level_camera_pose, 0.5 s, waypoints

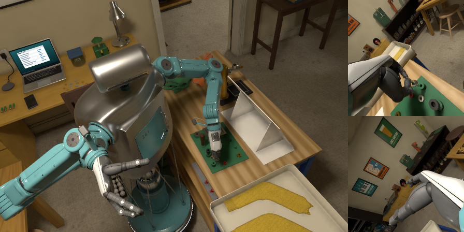R -145 581 318, 99 0 -16, -15 29 -94, 96, tips 15 -12 123, 21 106 124, 4 106 125. L 70 1119 756, 0 100 -1, -16 1 99, 0, tips 17 -35 106, 19 -53 108, 7 -44 67. Base. Camera 1223, -8 73 68, 99 11 0
R464645329599500484485529406096t500500500i500500500m500500500 L517780439500600499484501599000t500500500i500500500m500500500 B500500500

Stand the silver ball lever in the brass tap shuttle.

L537752450503600498484502599000t500498499i500503499
